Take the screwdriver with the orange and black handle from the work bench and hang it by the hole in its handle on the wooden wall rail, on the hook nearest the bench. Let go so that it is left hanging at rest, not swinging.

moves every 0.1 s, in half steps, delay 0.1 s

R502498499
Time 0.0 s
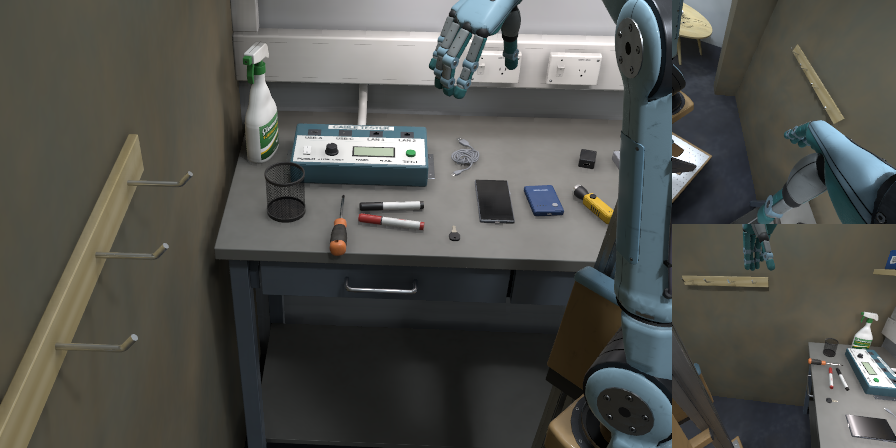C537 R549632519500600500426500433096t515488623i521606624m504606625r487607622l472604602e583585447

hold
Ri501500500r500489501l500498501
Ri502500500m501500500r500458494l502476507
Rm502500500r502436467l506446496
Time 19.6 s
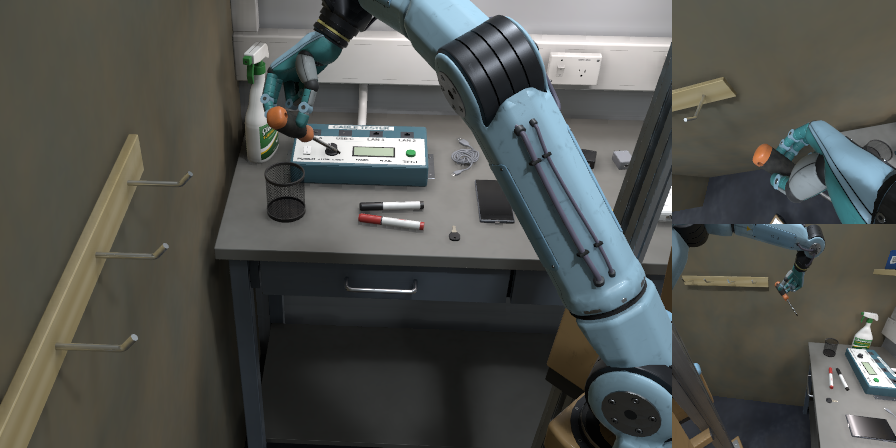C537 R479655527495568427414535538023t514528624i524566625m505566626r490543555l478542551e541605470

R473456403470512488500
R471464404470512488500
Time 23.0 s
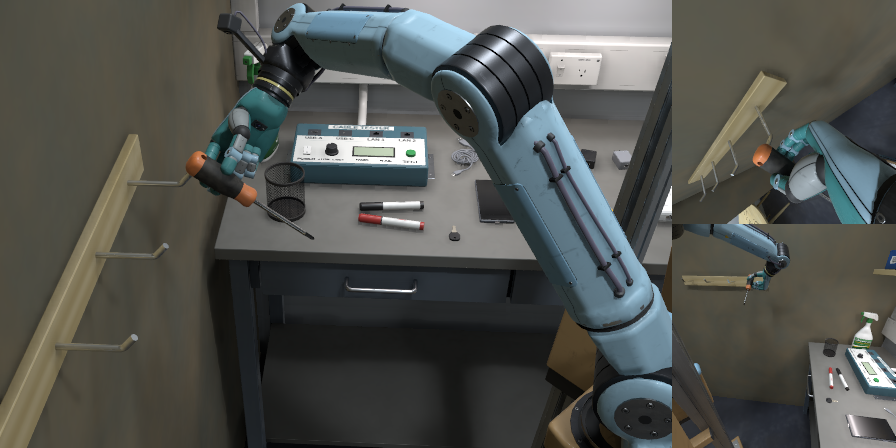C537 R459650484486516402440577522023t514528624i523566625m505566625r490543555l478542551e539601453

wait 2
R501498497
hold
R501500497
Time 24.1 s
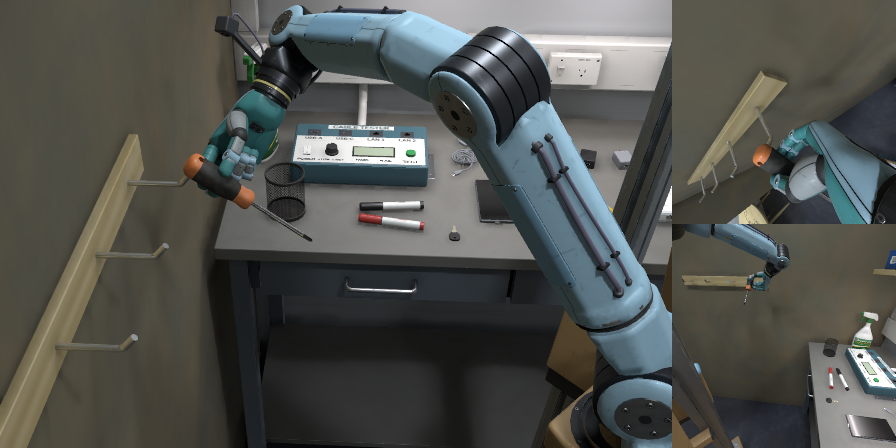C537 R458651484486516402440577521023t514528624i523566625m505566625r490543555l478542551e538601453

R499502498
R499502498
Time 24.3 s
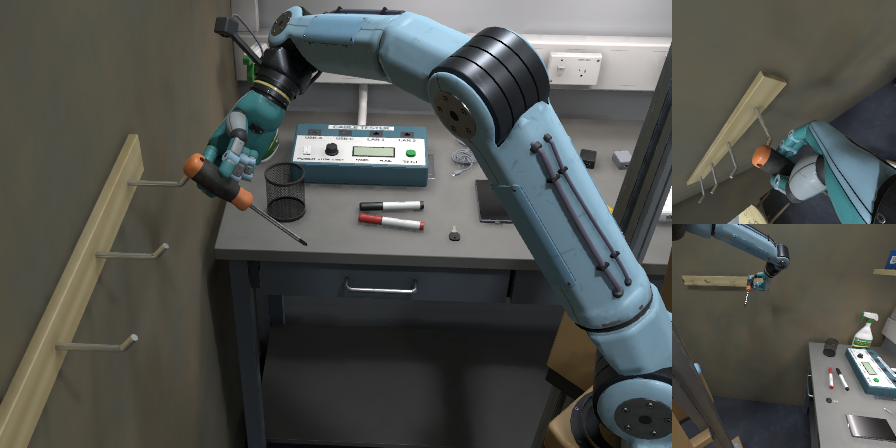C537 R458651484486516402440577521023t513528624i523565625m508566625r490543555l478542551e538601453

R499502498t506536484m498481491
R499502498
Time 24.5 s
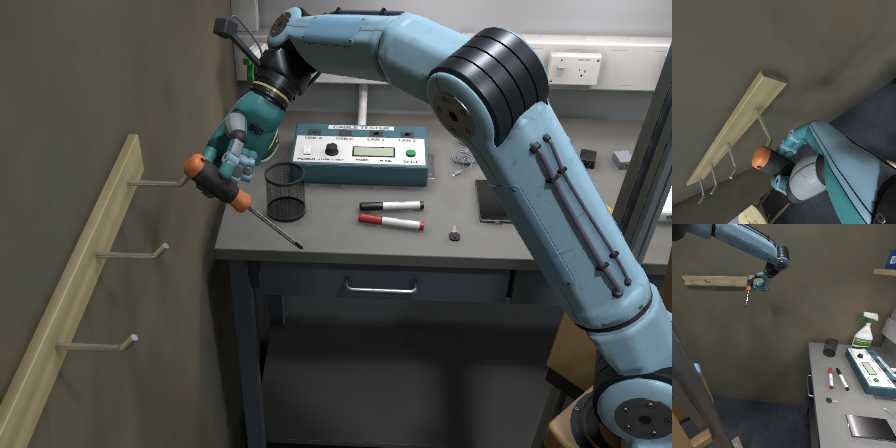C537 R457652484486516402440577521023t512528624i523565625m508566625r490543555l478542551e538601453

R500502500
R500502500
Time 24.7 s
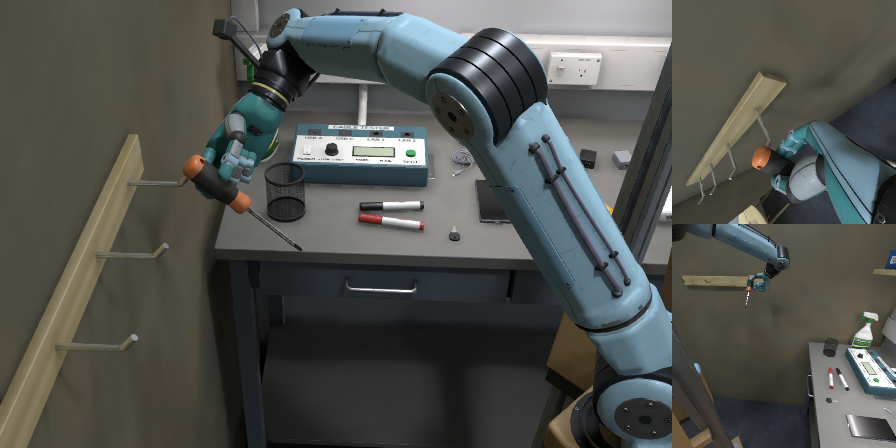C537 R457652484486516402440577521023t513527624i523565624m508566625r490543555l478542551e538602453

R497502499
R497502499
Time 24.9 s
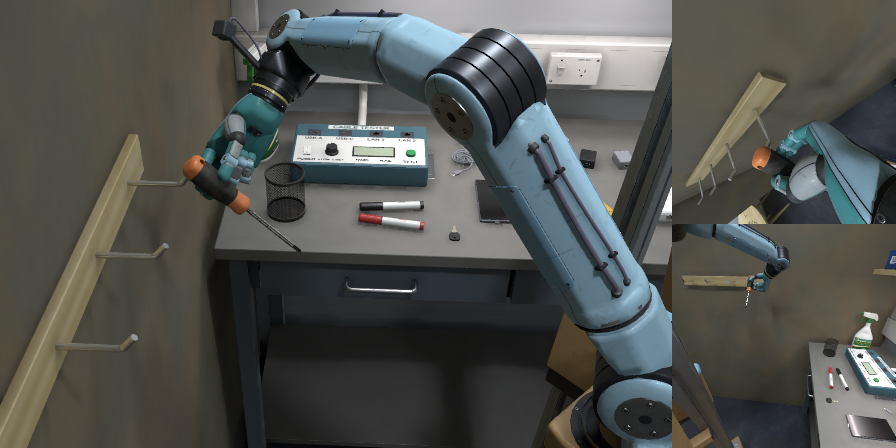C537 R457653484486516402440577521023t512527624i523565624m508566625r490543555l478542551e537602454

Rt508537484m498480491
R499500498
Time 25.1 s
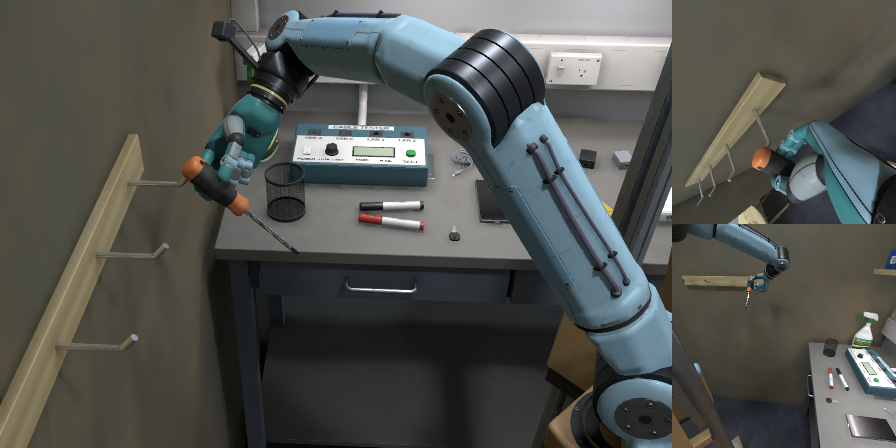C537 R457653484486516402440577521023t512527624i523564624m508566625r490543555l478542551e537602454

hold
R502496499
hold
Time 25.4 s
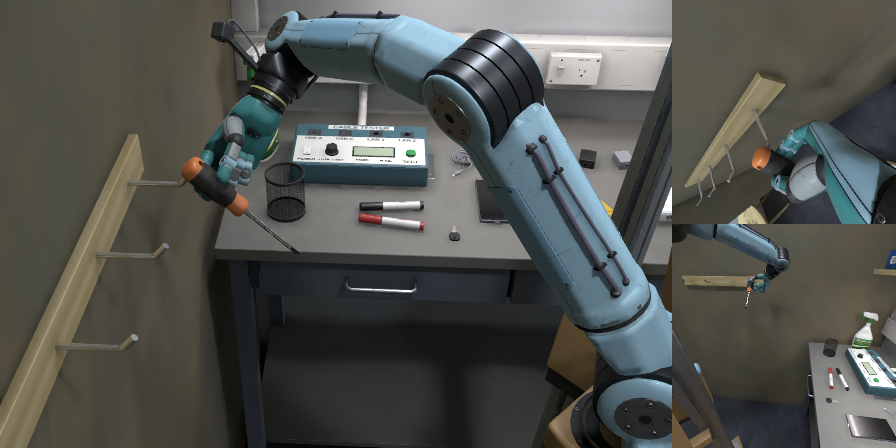C537 R456653484486516402440577521023t513527624i523564624m508566625r490543555l478542551e537602454

Rt509537484
hold
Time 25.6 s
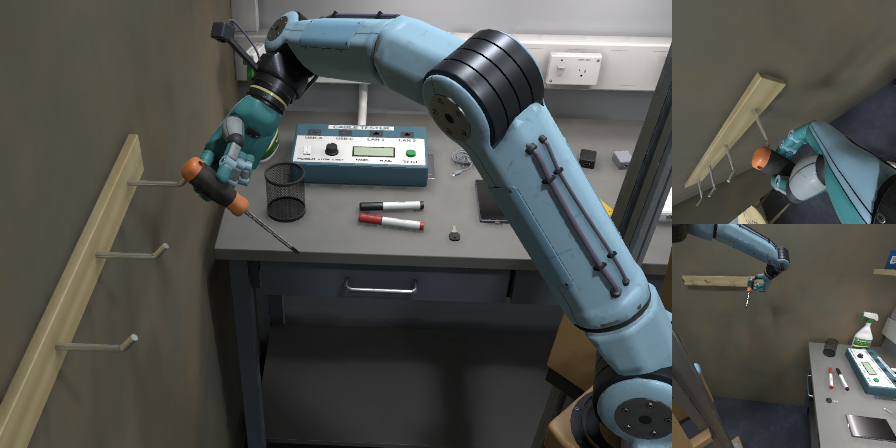C537 R456653484486516402440577521023t513527624i523564624m508566625r490543555l478542551e537602454

hold
hold
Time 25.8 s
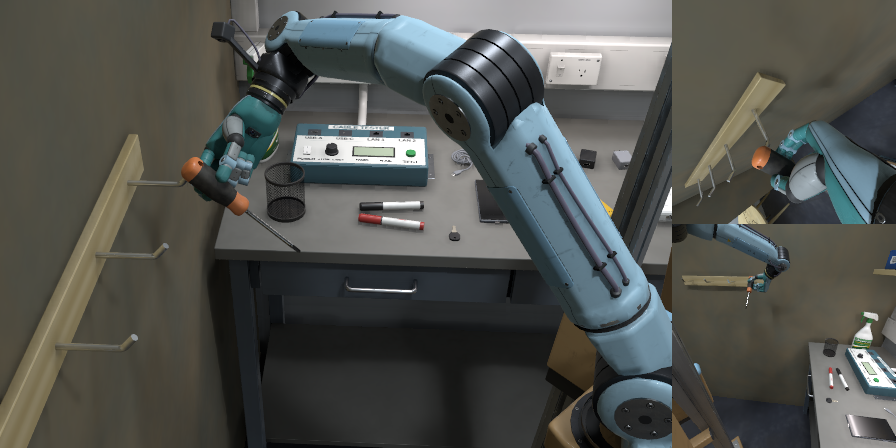C537 R456653484486516402440577521023t513527624i523564624m508566625r490543555l478542551e537602454

R501496497
Rt509538484
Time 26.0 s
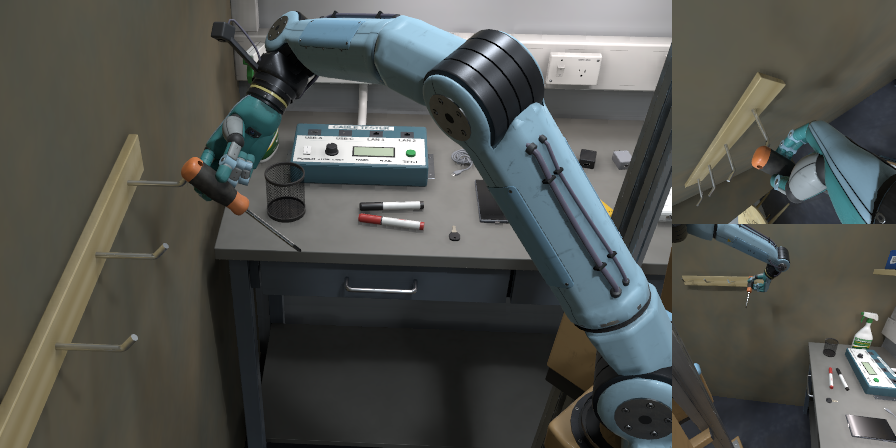C537 R456653484486516402440577521023t514527624i523564624m508566625r490543555l478542551e537602454

R503498497
R504498499
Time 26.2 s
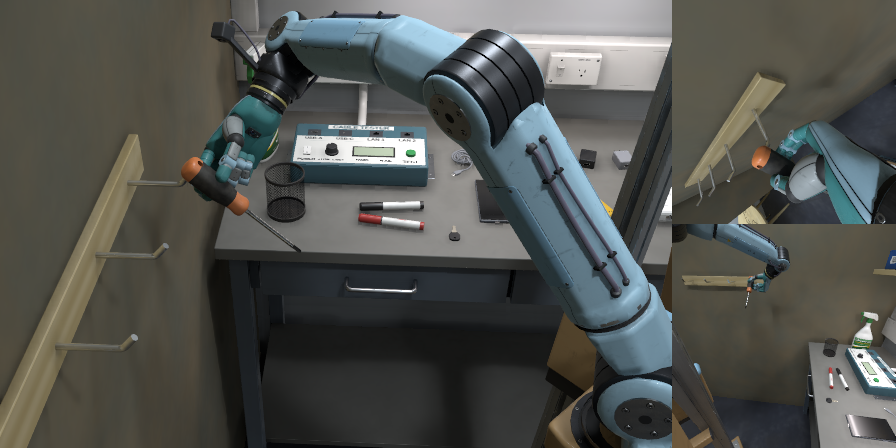C537 R457653484486516402440577521023t514527624i523564624m508566625r490543555l478542551e537602454

R504500499
hold
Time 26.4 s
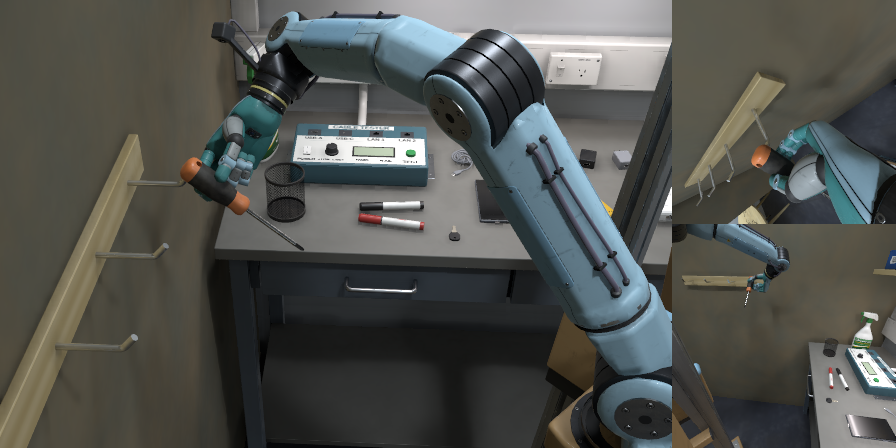C537 R457653484486516402440577521023t516527624i523565624m508565625r490543555l478542551e537602454

R502500499
R502500499
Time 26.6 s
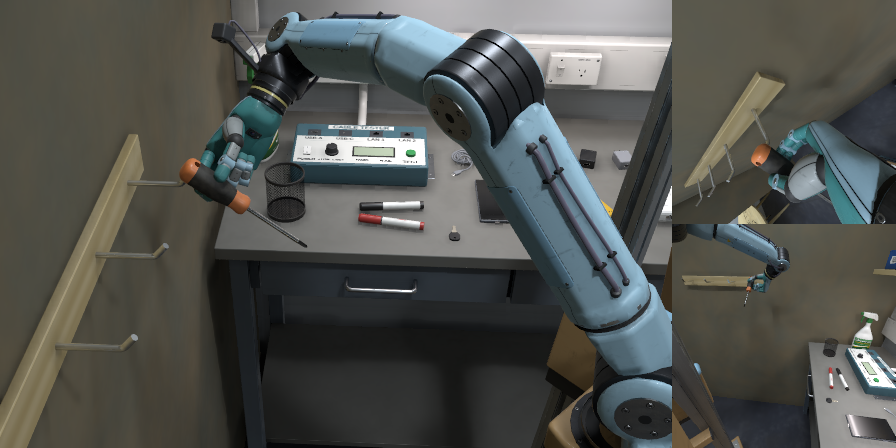C537 R457653484486516402440577521023t517527625i523565624m508564625r490543555l478542551e537602454

R500500500
R500500500
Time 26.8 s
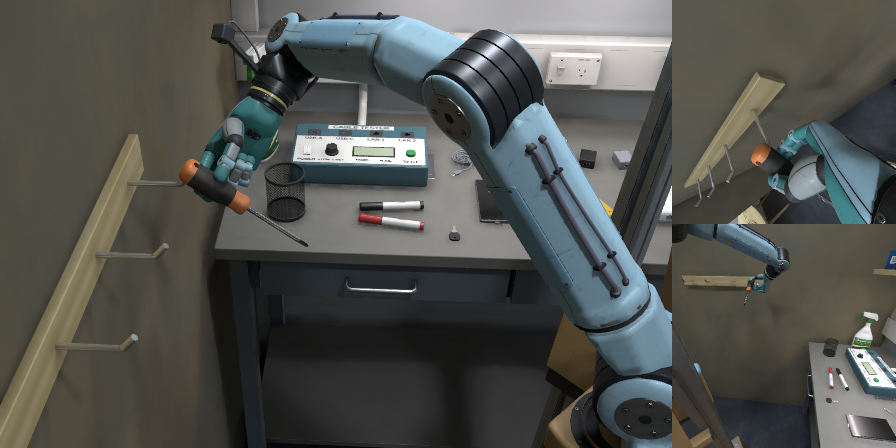C537 R456654484486516402440577521023t517527625i523565624m508564625r490543555l478542551e537602454

R499500498
R499500498
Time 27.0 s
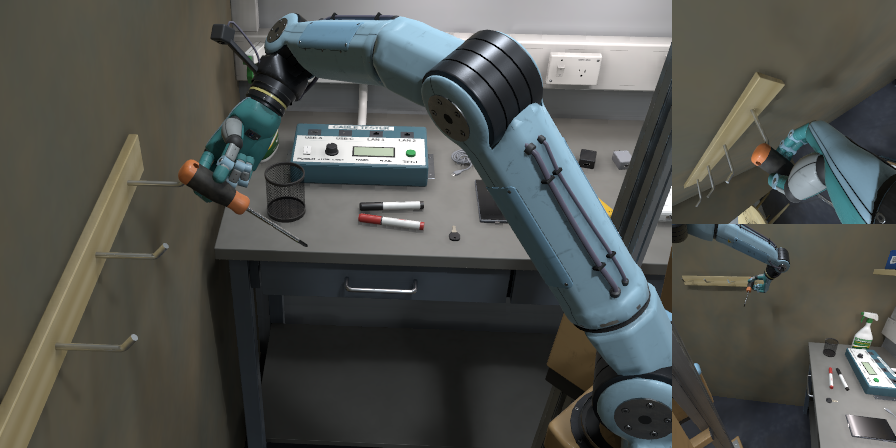C537 R456654484486516402440577521023t517527625i523565624m508564625r490543555l478542551e537602454

R497502499
hold
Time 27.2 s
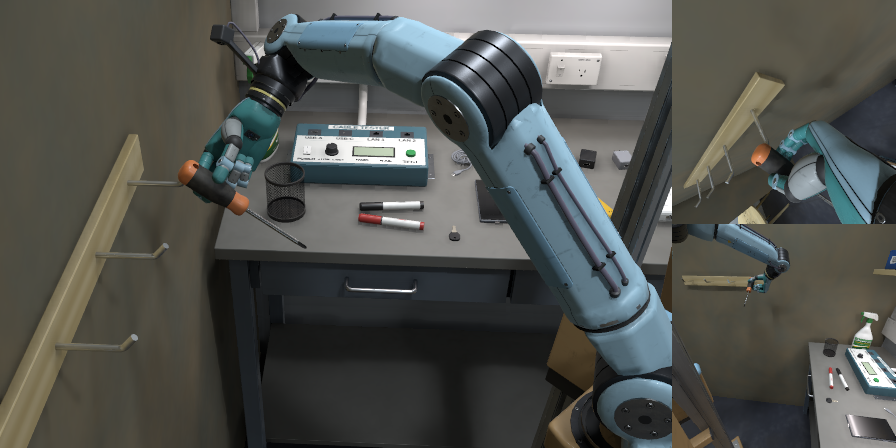C537 R456654484486516402440577521023t517527625i523565624m508564625r490543555l478542551e537602454

R498502501
R498502501
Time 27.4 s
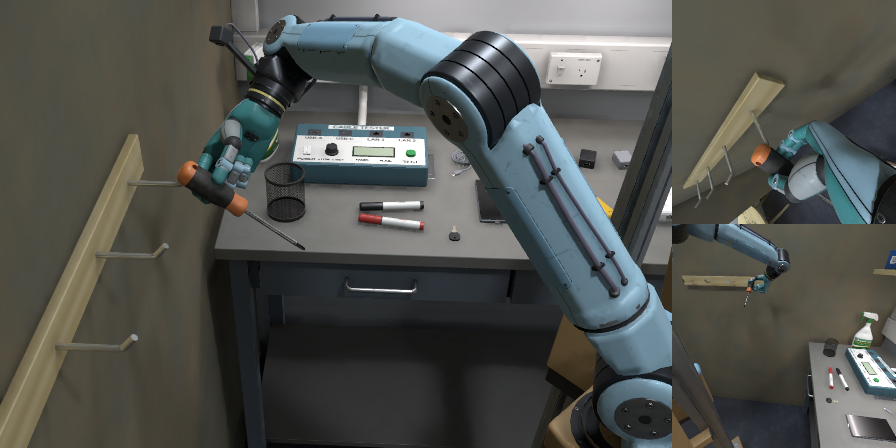C537 R456655484486516402440577521023t517527625i523565624m508564625r490543555l478542551e536603454

hold
R499500498
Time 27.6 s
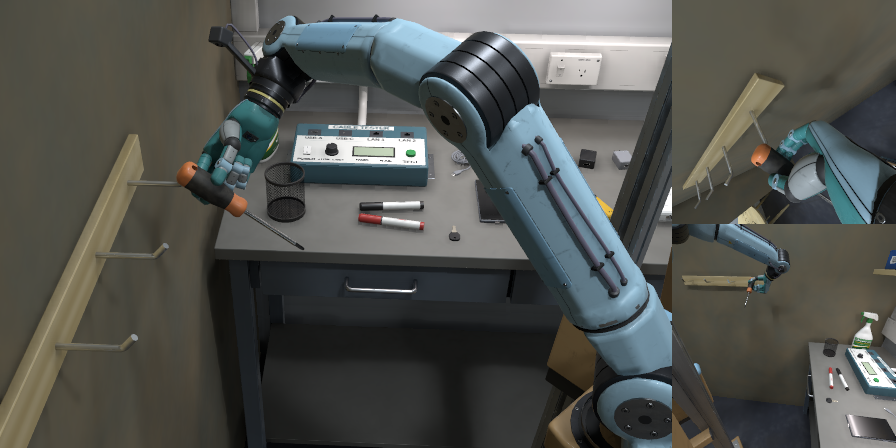C537 R455655484486516402440577521023t517527625i523565624m508564625r490543555l478542551e536603454

hold
hold
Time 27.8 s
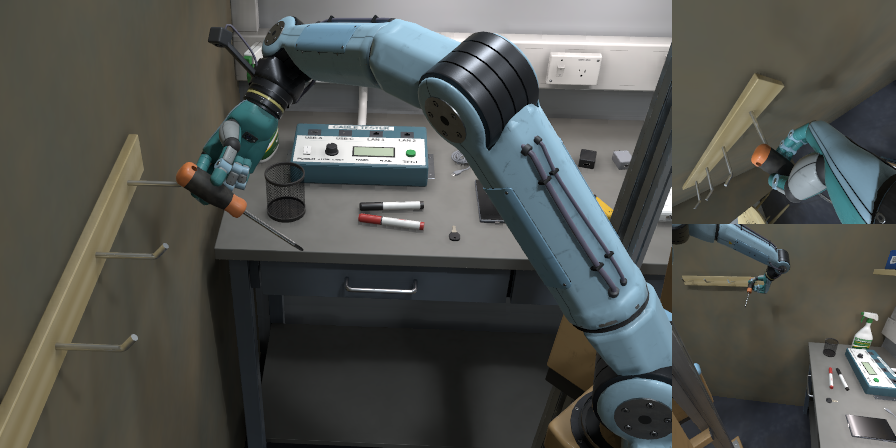C537 R455655484486516402440577521023t517527625i523565624m508564625r490543555l478542551e536603454

R502500499
Rt505538483i498483494m497482491
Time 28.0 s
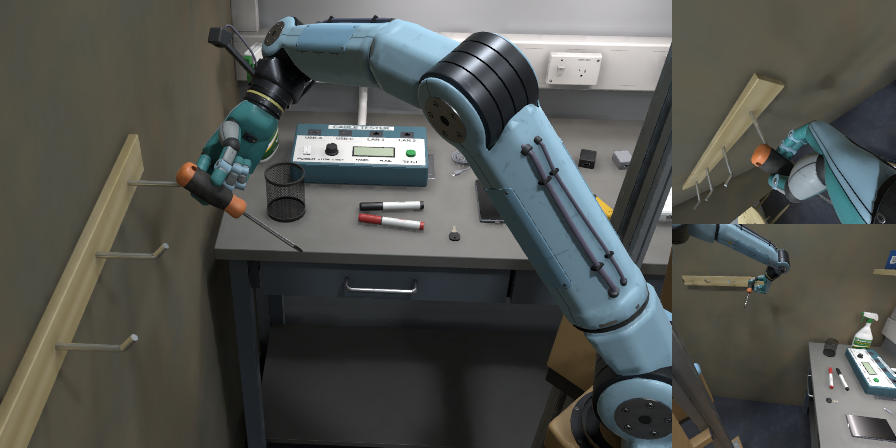C537 R455655484486516402440577521023t517527625i523565624m508564625r490543555l478542551e536603454

R500500500
hold
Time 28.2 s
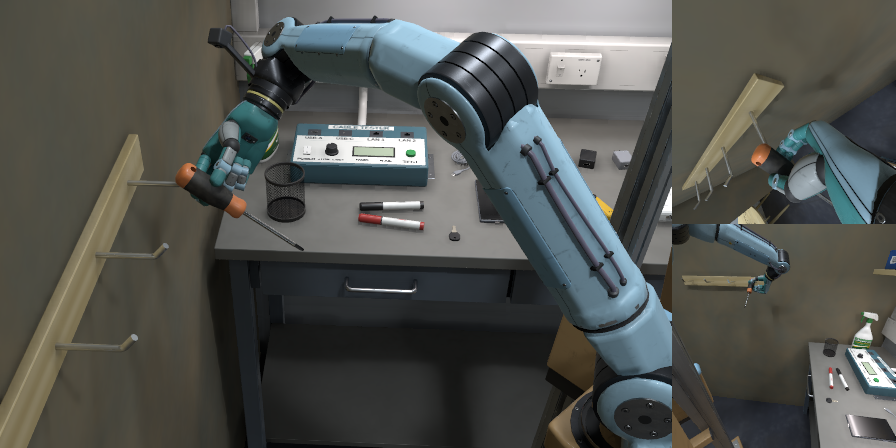C537 R455655484486516402440577521023t517527624i524565625m507564625r490543555l478542551e536603454

R502500499
R502500499
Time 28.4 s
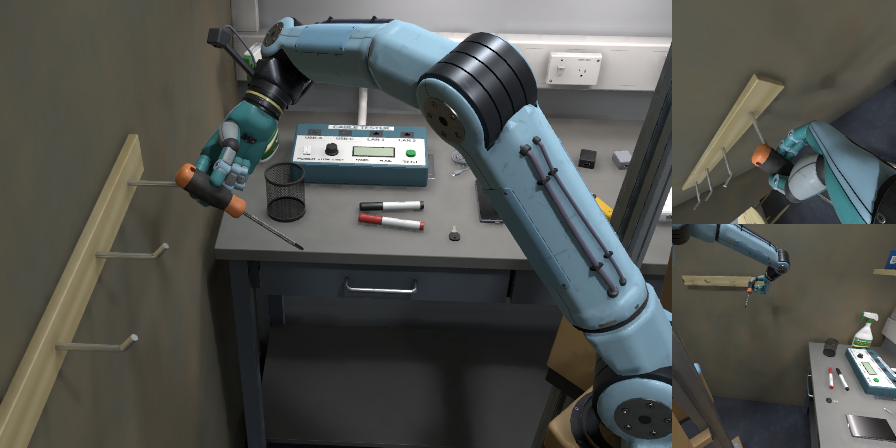C537 R455656484486516402440577521023t516527624i524565625m506564625r490543555l478542551e535603454

R499500498
R499502498
R499502498
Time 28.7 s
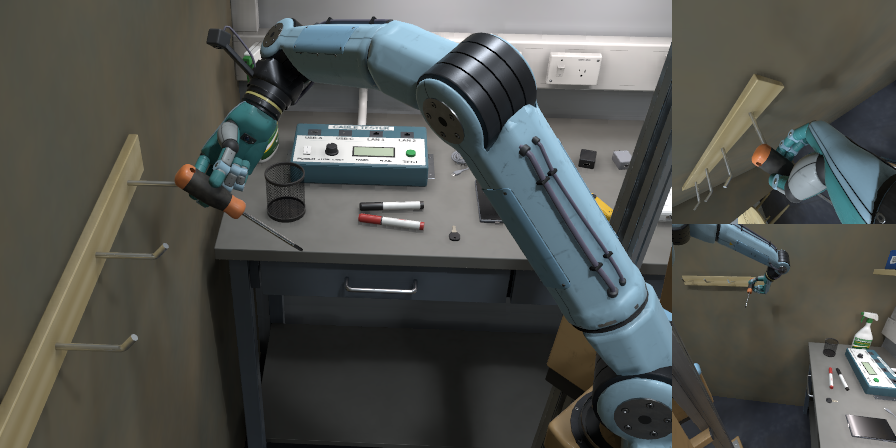C537 R455656484486516402440577521023t516527624i524565625m506564625r490543555l478542551e535603454

R499502498
R499502498
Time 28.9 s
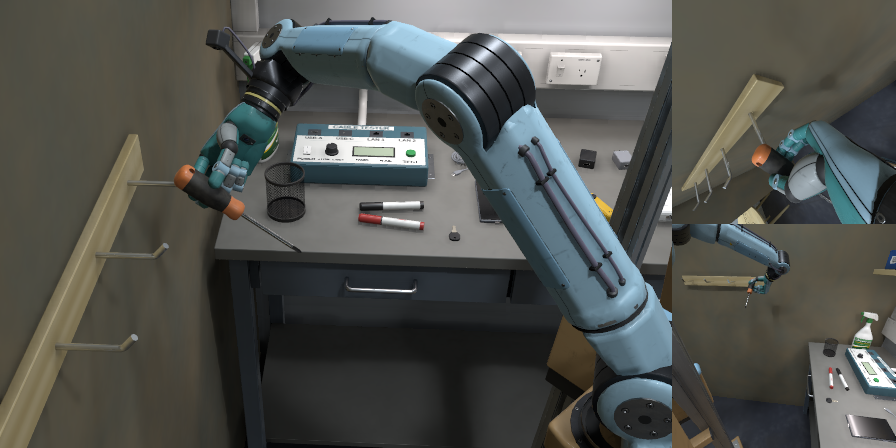C537 R454656484486516402440577521023t516527624i524565625m506564625r490543555l478542551e535604454

R500502500
R500502500
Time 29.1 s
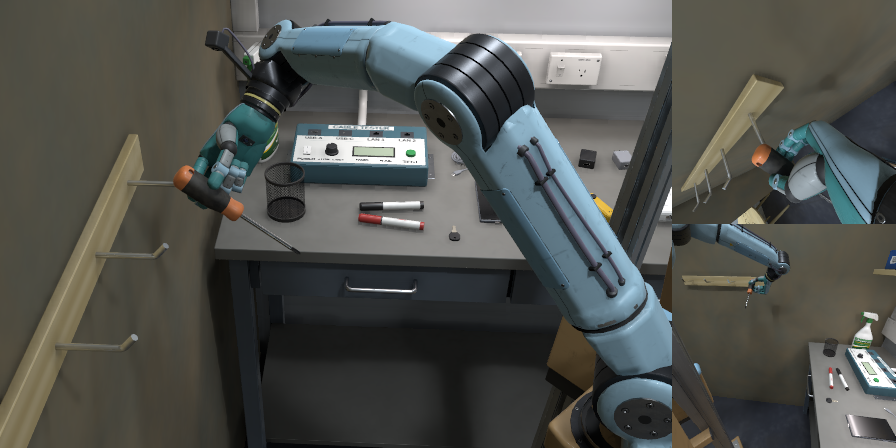C537 R454656484486516402440577521023t516527624i524565625m506564625r490543555l478542551e535604455

hold
R502502499
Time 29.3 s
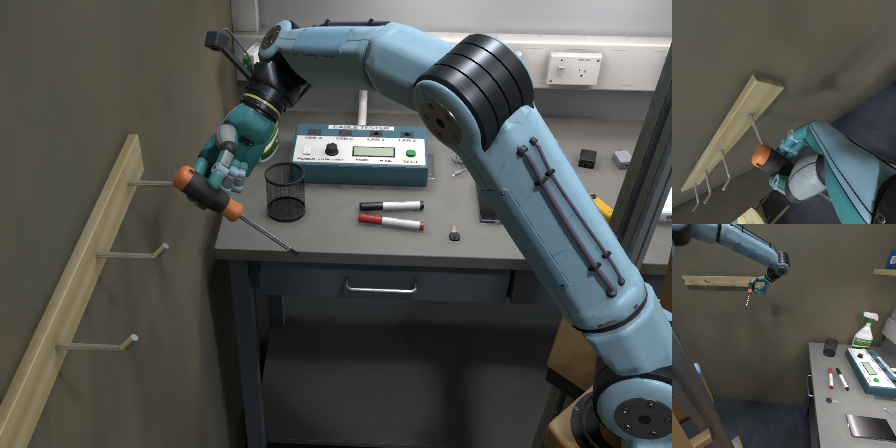C537 R454657484486516402440577521023t515527624i524565624m506565625r490543555l478542551e535604455

hold
R502500499501500497500
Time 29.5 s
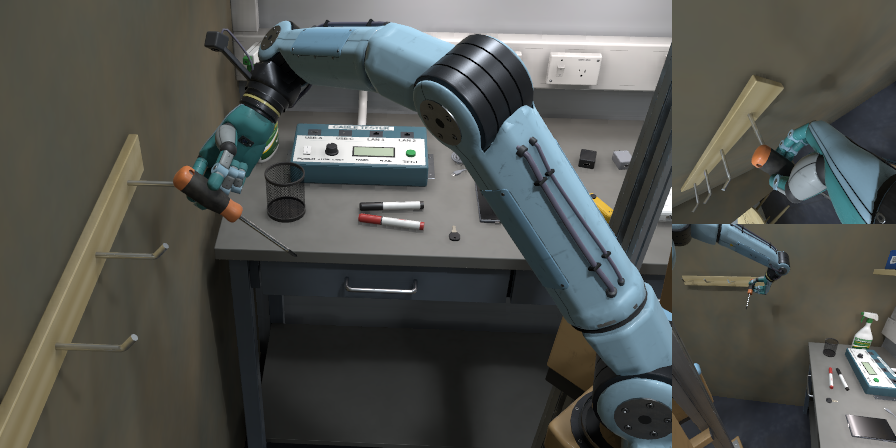C537 R454657484486516402440577521023t515527624i524564624m506565625r490543555l478542551e535604455

hold
hold
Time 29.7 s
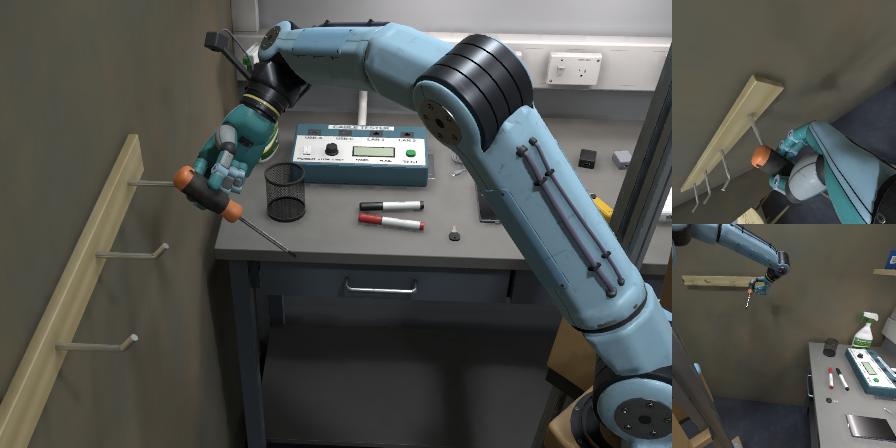C537 R454657484486516402440577522023t515527624i524564624m506565625r490543555l478542551e534604455

R502500499501500502500
R502502499499500504500
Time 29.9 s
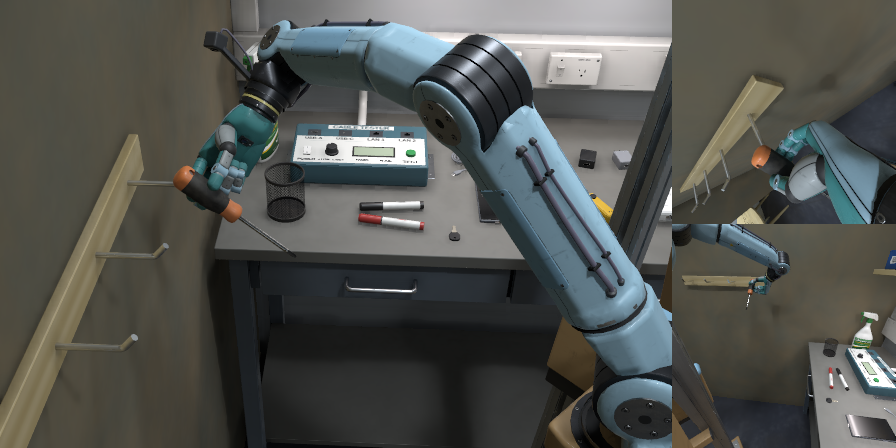C537 R454657484486516402440577522023t515527624i524564624m506565625r490543555l478542551e534604455

R502502499500500506500
R502500499501500508500
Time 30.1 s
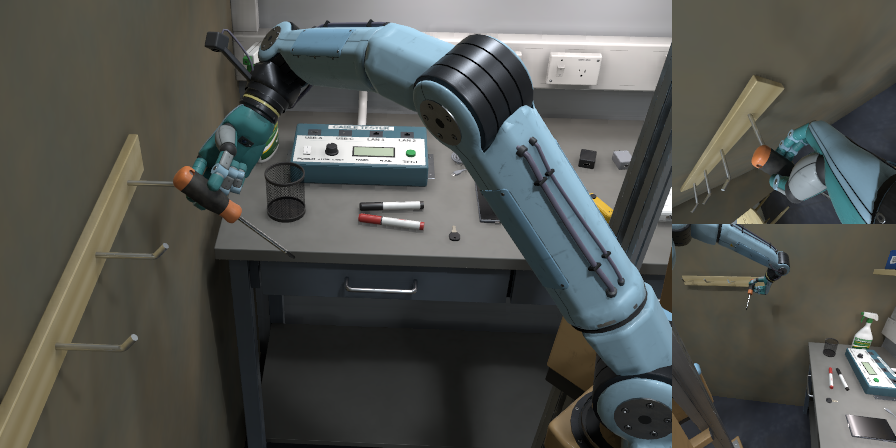C537 R454657485486516402438576521023t515527624i524564624m506565625r490543555l478542551e534604455

R501500497501500508500
R501500497501500508500
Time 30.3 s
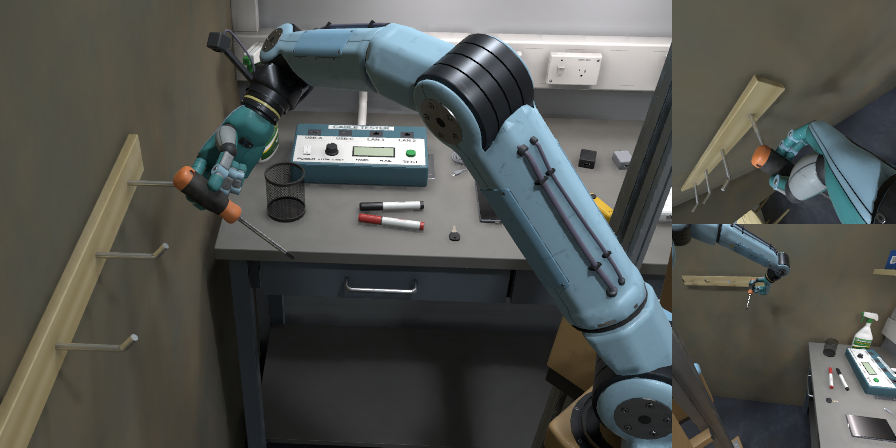C537 R453657485485516402437574522023t515527624i524564624m506565625r490543555l478542551e535604455

R501502497501502508500
R502502499501500508500
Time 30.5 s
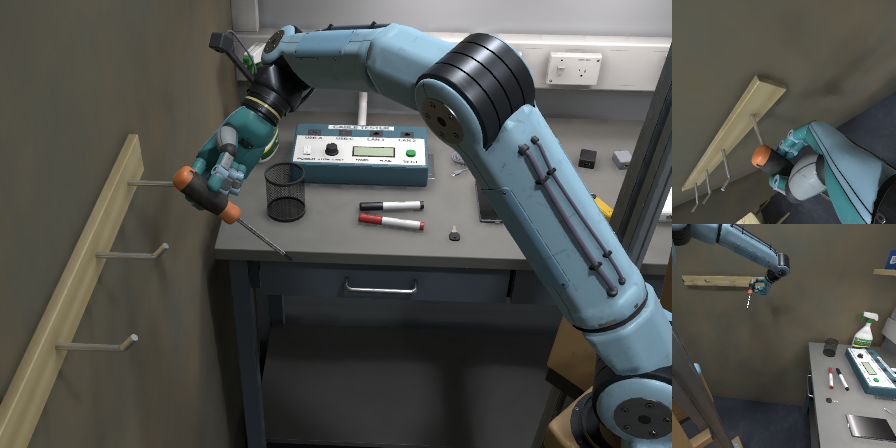C537 R453657484485516402435573522023t515527624i524564624m506565625r490543555l478542551e535604455

R502502499501500508500
R500502500501500508500
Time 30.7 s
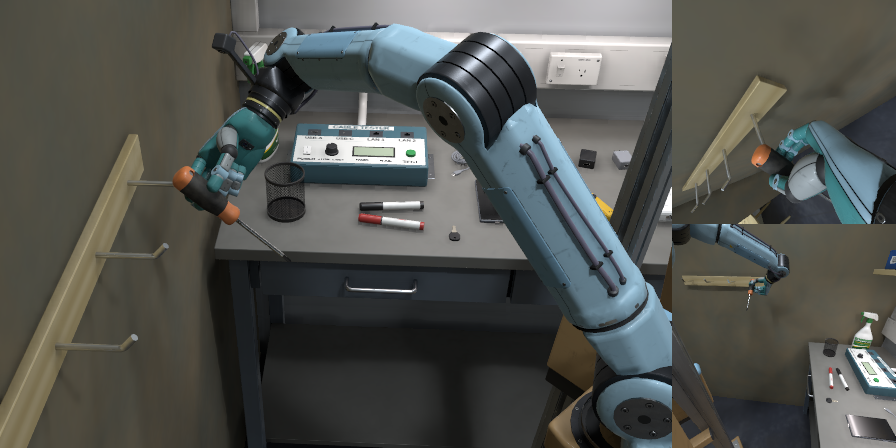C537 R453657485484516402433571522023t516527624i524564624m506564625r490543555l478542551e535603455

R501502497501500508500
R501502497501500508500
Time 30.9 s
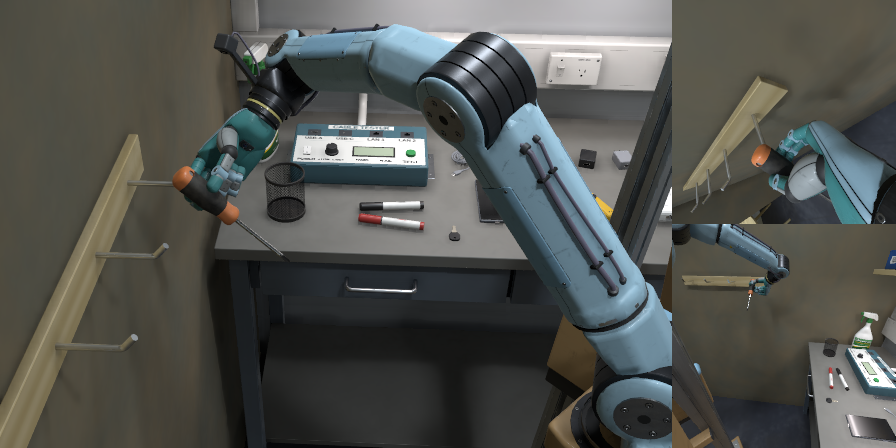C537 R453657485484515402431569522023t516526624i524564624m506564625r490543555l478542551e535603455

R499502498501500508500t504539483m500483492
R499504498501502508500
